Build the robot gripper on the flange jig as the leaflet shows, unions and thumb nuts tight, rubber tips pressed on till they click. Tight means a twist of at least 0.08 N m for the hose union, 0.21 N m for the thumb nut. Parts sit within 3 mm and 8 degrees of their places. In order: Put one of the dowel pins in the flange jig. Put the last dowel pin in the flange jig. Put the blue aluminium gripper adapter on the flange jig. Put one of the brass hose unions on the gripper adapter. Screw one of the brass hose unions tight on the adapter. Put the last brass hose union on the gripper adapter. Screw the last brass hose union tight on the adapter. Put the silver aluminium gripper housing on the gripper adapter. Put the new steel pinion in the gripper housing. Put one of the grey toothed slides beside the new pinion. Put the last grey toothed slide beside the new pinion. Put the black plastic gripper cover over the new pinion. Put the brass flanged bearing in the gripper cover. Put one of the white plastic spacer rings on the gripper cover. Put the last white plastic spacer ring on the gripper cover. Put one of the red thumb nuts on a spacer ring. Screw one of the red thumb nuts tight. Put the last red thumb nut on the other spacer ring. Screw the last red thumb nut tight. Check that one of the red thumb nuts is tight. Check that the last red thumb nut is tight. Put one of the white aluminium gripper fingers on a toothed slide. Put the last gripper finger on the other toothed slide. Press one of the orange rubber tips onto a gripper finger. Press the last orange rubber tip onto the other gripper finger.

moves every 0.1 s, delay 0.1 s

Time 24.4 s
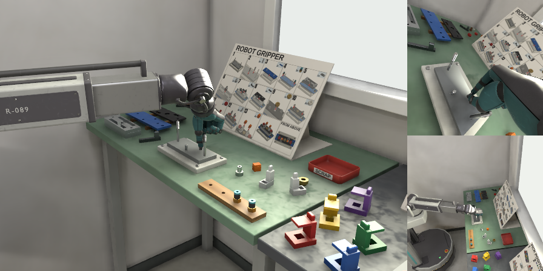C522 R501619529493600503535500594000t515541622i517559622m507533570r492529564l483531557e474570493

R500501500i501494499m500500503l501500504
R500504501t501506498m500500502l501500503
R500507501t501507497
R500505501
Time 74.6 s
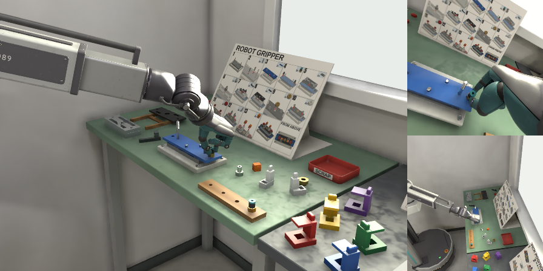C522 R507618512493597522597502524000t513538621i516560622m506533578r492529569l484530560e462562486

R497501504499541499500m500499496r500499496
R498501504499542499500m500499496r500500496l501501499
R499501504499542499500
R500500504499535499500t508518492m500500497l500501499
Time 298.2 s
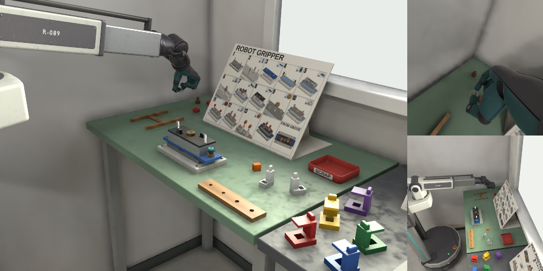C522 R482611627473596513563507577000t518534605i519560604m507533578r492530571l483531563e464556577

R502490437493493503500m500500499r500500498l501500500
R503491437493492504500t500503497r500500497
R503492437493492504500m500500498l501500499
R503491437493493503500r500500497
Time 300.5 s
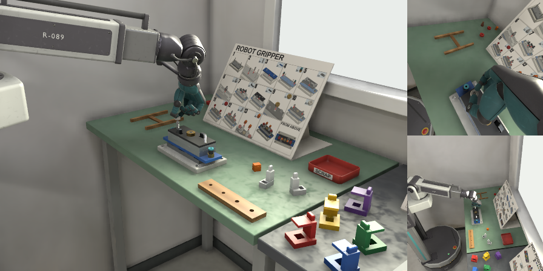C522 R483608544465591480537533587000t519534604i518561605m507533577r491530570l482531562e471549520

hold
R501501500502500499500
R501502499504500499500
R500503499
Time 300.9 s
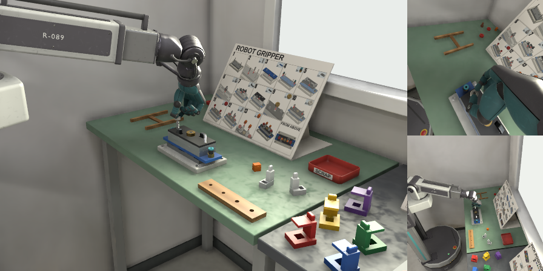C522 R483608544466592482537530588000t519534604i518561605m507533577r491530570l482531562e470550519

R500503500
R501502501
R501502501
R500502501
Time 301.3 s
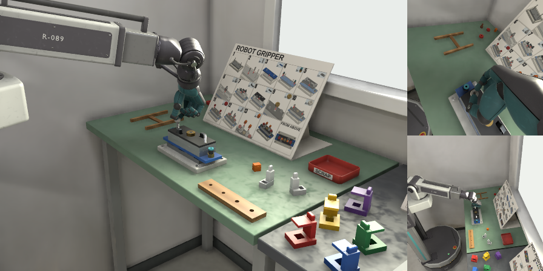C522 R483609544466592483537530588000t519534604i518561605m507533577r491530570l482531562e470550518

R500502501
hold
hold
hold
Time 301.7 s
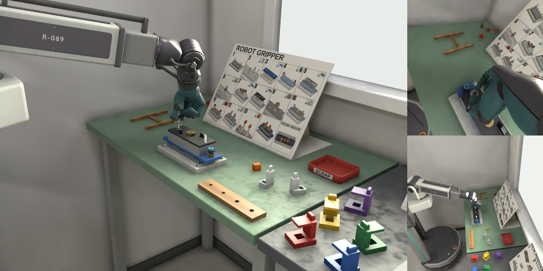C522 R483610544466592483537530588000t519534604i518561605m507533577r491530570l482531562e470551519

R500506501
R500511500
R500512500
R500510500
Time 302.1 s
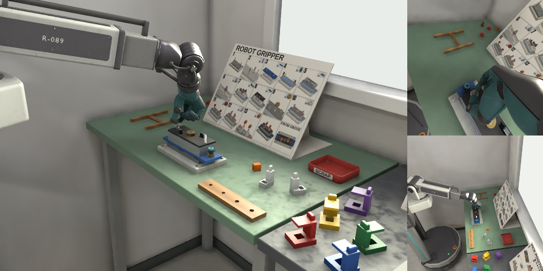C522 R483613544466592483537530588000t519534604i518561605m507533577r491530570l482531562e470554519

R501506501
hold
hold
R500500500
Rt499501499i500498499m500500501r500500499
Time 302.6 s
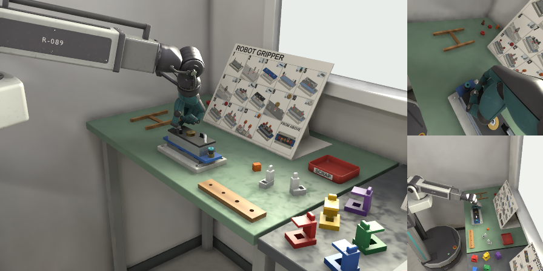C522 R483615544466592483537530588000t519534604i518561605m507533577r491530570l482531562e470555519

Rt500500499i500499500m500500501r500500499
Rt500499500i500501500m500500499r499500500l500500499
Rm500500499r499500500l500500499
Rt500499500i500501500r500500499l500500501
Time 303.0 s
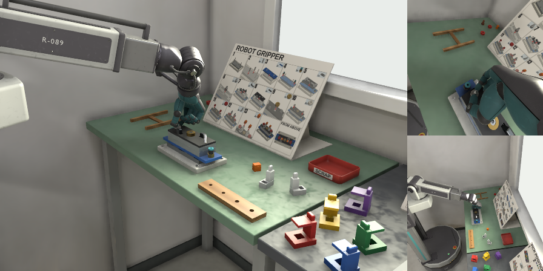C522 R483615544466592483537530588000t518534604i518562605m507533577r491530570l482531562e470555519

Rt500498500i500501500r501500500l500500501
Rt500496500i499503500
Rt500494500i499507500m500501503r500500502l501501502
Rt499495501m500501505r500501503
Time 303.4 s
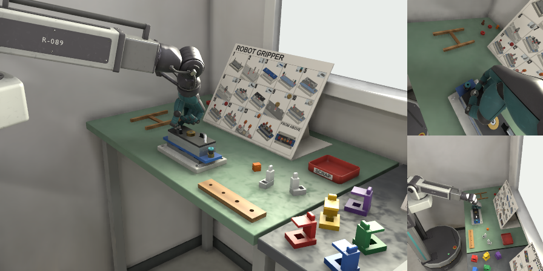C522 R483615544466592483537530588005t518529604i518565605m507534578r492530571l482531563e470555519

Rt499497500i499505501m500501506r500500504l500502504
R501500501i499504501m499501505r500500504l500501502
R501494501r500501503l500501502
R500488501m500501503r499501503l500500504
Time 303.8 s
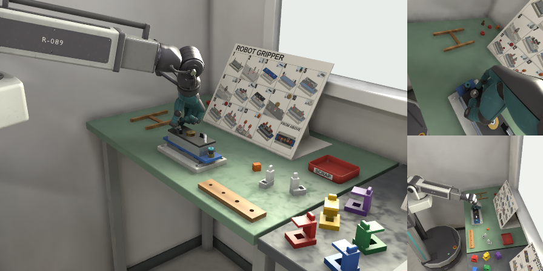C522 R483614544466593483537530588011t517526604i517570605m506535584r492530576l482532566e470554518

R500484501i500500501m500501502l500500504
R500483501i500498500m500501502l500500504
R501489501l500500502
hold
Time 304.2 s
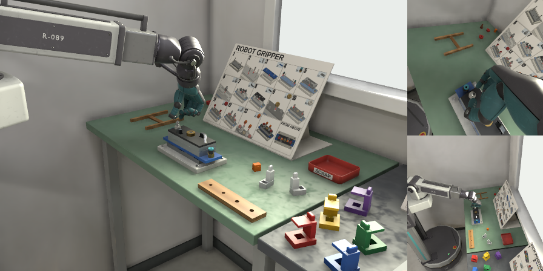C522 R483607544466593483537530588011t517526604i517569606m506536587r491531578l482532570e470549519

hold
B501500500
R500500500 B510498500
B524494500
B537491500
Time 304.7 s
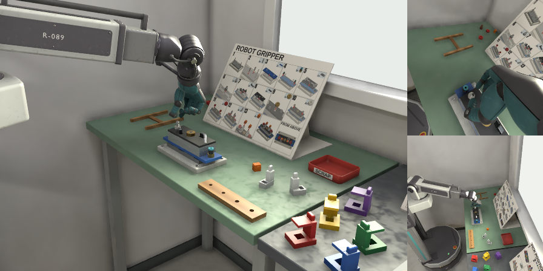C522 R485607546466593483537529588011t517526604i517569606m506536587r491531578l482532570e474549522

B543490500
B540490500
B529493500
B514497500
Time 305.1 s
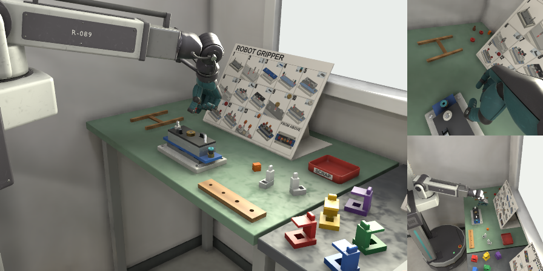C522 R499608558466592483537530588011t517526604i517569606m506536587r491531578l482532570e486549532

hold
hold
hold
hold
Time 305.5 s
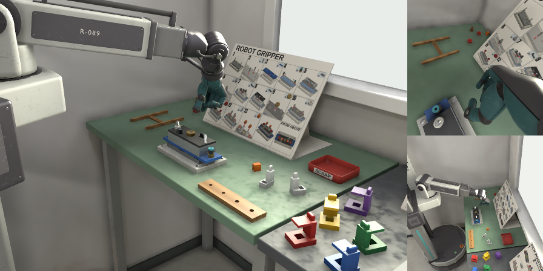C522 R500607558466592483537530588011t517526604i517569606m506536587r491531578l482532570e487549533

R500500513500502499500
R499499527500505498500
R498499542501508496500
R497499553501510495500
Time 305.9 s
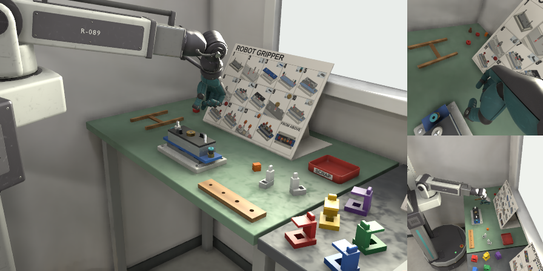C522 R500607566467593485542529586011t517526604i517569606m506536587r491531578l482532570e485548541

R495499560501512495500
R494500563502514495500
R495500565502515494500
R497499564501515493500
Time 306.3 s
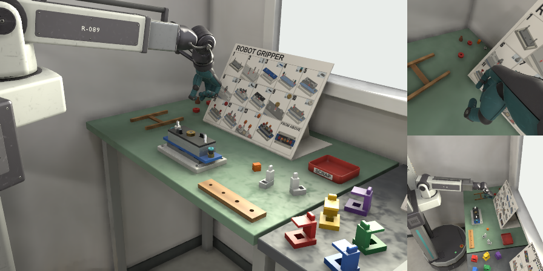C522 R498607595473596492561524575011t517526604i517569606m506536587r491531578l482532570e477548562

R500499564502517493500
R503500564502518493500
R508503564502520494500
R514505562503522494500
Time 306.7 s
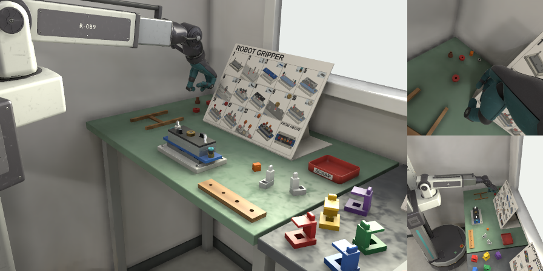C522 R499607619479598498578518560011t517526604i517569606m506536587r491531578l482532570e472550587

R524509554505525494500
R533511544507527496500
R540513533508528497500
R544515524509527496500
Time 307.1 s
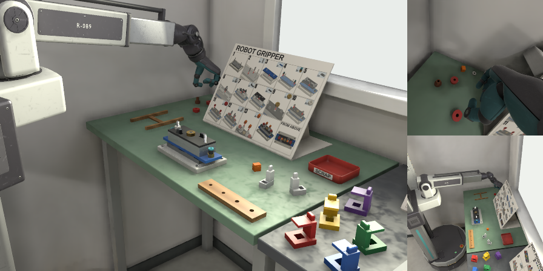C522 R512612643488598513597509523011t517526604i517569606m506536587r491531578l482532570e477556607

R542515518509525496500
R537513515507523496500
R531510513506520496500
R526509511505517496500
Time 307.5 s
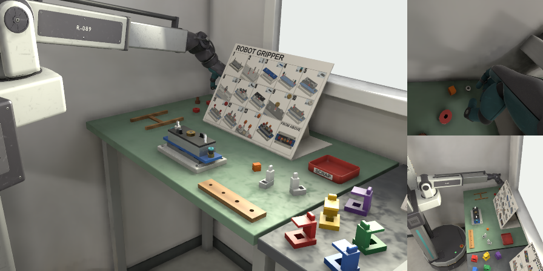C522 R527617649498597525600504493011t517526604i517569606m506536587r491531578l482532570e485563617

R518510507503512496500
R511511504501508497500
R506507501501504499500
hold
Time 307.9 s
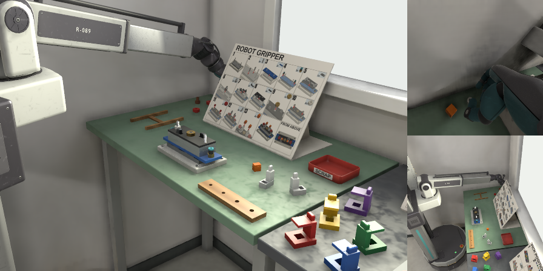C522 R534621652506596528598500478011t517526604i517569606m506536587r491531578l482532570e488568622

hold
R500500500
hold
hold
R501500499
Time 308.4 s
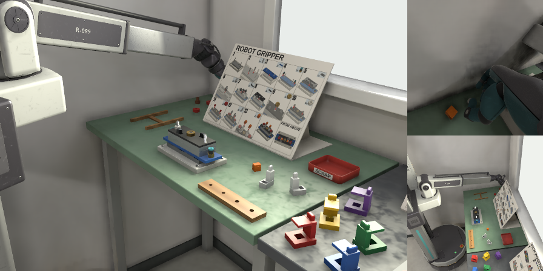C522 R534621652506596529597500478011t517526604i517569606m506536587r491531578l482532570e488568622

hold
R500500499
hold
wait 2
R501511499
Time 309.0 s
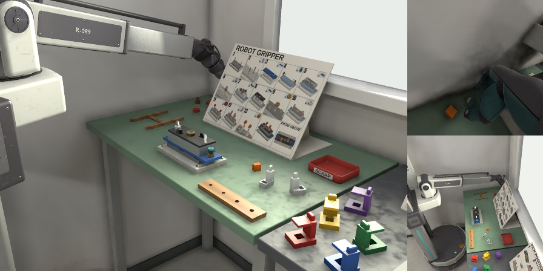C522 R534621652506596529597500478011t517526604i517569606m506536587r491531578l482532570e488568622

R502521498499501500500
R502524498
R501521500
R500517500
